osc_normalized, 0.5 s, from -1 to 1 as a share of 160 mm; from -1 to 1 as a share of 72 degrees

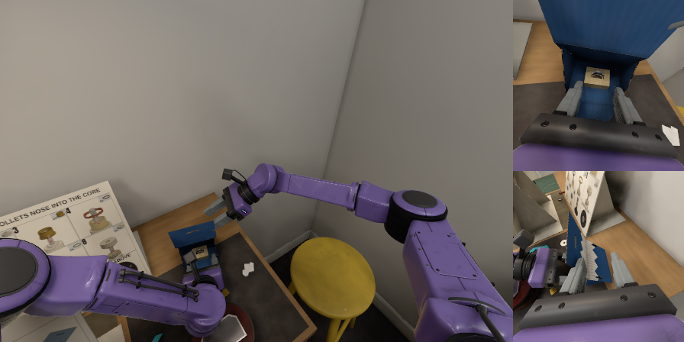R 575 -64 132, 8 83 -55, 100 -9 1, 46. L 516 -13 20, 84 -7 -54, -8 -100 0, 56. Base. Camera 126 -33 669, 72 -28 -64, -36 -93 0

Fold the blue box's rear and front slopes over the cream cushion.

[-0.136, 0.196, -0.117, -0.120, 0.007, -0.001, 0.02, 0.001, 0.000, 0.004, 0.000, 0.000, 0.000, -0.19, 0.000, 0.000, 0.000]
